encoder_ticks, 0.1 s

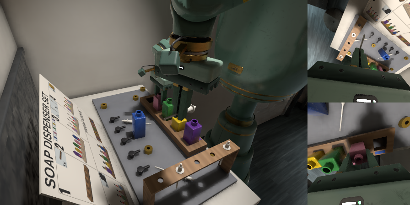R joints 17 30 -43 109 75 -122 88, 334 -183 93, 0 0 -100, 1 -100 0, 41. L joints 106 24 -122 87 -96 77 -125, 489 141 282, 0 1 -100, 34 -94 -1, 3. Torso joints 516. Base. Camera 687 368 493, -42 -73 -54, -88 48 4
2241,2394,1561,3291,2903,662,3051,41,3250,2318,657,3043,952,2925,625,3,516,0,0,2048

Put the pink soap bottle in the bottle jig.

2239,2392,1560,3283,2893,672,3041,1,3250,2317,657,3043,952,2925,625,0,516,0,0,2048
